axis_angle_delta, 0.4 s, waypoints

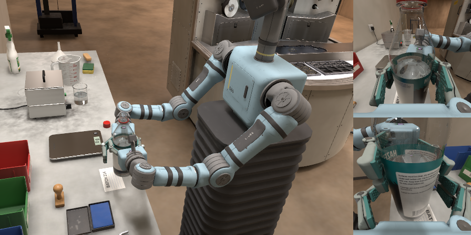R 503 3 137, 19 95 -26, 98 -19 0, 112. L 500 -22 190, 7 -98 -18, -100 -7 0, 70. Camera 676 873 870, -32 -79 -53, -94 32 9

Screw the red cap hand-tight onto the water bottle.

right position: -0.2 -3.2 0.5; rotation: 0.79 0.04 -0.62 0.8
left position: 0.0 -0.1 0.2; rotation: 0.04 -1.00 0.03 0.2; gripper: 6.7
